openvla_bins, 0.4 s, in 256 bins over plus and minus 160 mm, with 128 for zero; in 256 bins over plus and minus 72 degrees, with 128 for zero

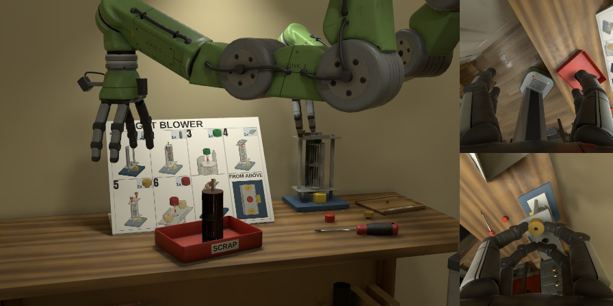R 218 -67 1618, 15 98 15, 16 -17 97, 20, tips 18 -18 146, 18 18 146, -18 6 142, -18 -5 142. L -202 -9 1089, 0 98 18, 30 -17 94, 126, tips 18 74 147, 18 -74 147, -18 -74 147, -18 74 147. Base. Camera 1298, 0 -98 -18

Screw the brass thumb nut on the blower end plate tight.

128 126 132 128 98 122 52 128 120 131 128 139 132 128 136 131 128 120 131 128 128 128 128 128 128 255 128 128 128 128 128 128 128 128 128 128 128 128 128 128 128
